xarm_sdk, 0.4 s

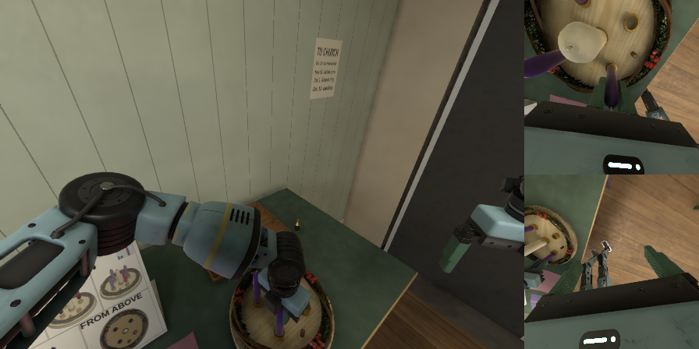R 327 -391 352, 0 0 -100, -30 -96 0, 110. L 369 -46 136, 1 -1 -100, -69 -72 0, 21. Base. Head 0 29. Camera 113 0 663, 88 0 -48, 0 -100 0
right.set_servo_cartesian([327.1, -391.5, 351.8, -179.9, 0.1, -17.2])
right.set_gripper_position(850)
left.set_servo_cartesian([369.2, -46.5, 135.8, 179.9, -0.5, -43.6])
left.set_gripper_position(162)
base.move(0.0, 0.0, 0.0)
head.move(0.0, 28.7)

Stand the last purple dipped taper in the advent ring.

right.set_servo_cartesian([326.9, -391.3, 351.8, -179.9, 0.1, -17.2])
left.set_servo_cartesian([368.3, -45.8, 126.4, 179.9, 0.1, -43.6])
left.set_gripper_position(0)
base.move(-0.2, 0.1, 0.0)
head.move(0.0, 28.6)
